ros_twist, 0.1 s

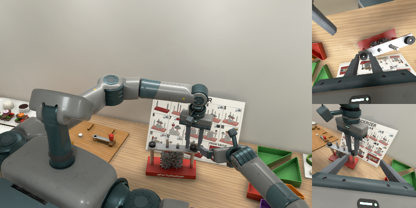R 608 -273 228, 65 53 -54, 63 -78 0, 128. L 652 -150 151, 0 0 -100, -21 98 0, 38. Base. Camera -460 -565 1169, 73 39 -57, 49 -87 2

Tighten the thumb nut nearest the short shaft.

right_twist: {linear: {x: 0.000, y: 0.000, z: 0.000}, angular: {x: 0.00, y: 0.00, z: 0.00}}
right_gripper: {position: 0.128}
left_twist: {linear: {x: 0.000, y: 0.000, z: 0.000}, angular: {x: -0.01, y: 0.01, z: 2.06}}
left_gripper: {position: 0.038}
cmd_vel: {linear: {x: 0.000, y: 0.000}, angular: {z: 0.00}}
